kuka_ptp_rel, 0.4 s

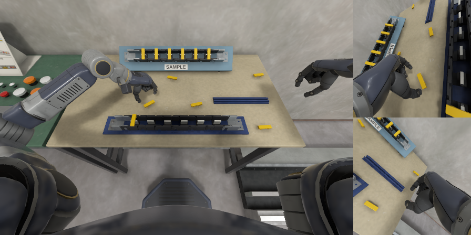R joints 97 99 -78 96 106 -64 -9, 433 -441 1030, 0 0 -100, 99 17 0, 19, tips 15 23 124, 15 70 125, 7 43 74, -10 40 66, -22 39 59. L joints 52 74 -81 99 81 -65 -9, 498 132 915, 0 1 -100, -61 79 0, 43, tips 15 -7 124, 15 -86 126, 6 -43 74, -10 -40 66, -21 -39 60. Torso joints 524. Base. Head 0 58. Camera 102 -1 1371, 53 0 -85, 0 -100 0

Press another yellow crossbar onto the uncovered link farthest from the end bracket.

R: PTP_REL {A1 0.00, A2 -0.05, A3 -0.05, A4 -0.01, A5 -0.03, A6 0.03, A7 -0.03}
R: GRIP(18.7)
L: PTP_REL {A1 0.63, A2 -4.66, A3 -3.51, A4 -1.55, A5 -3.50, A6 2.97, A7 -3.01}
L: GRIP(43.2)
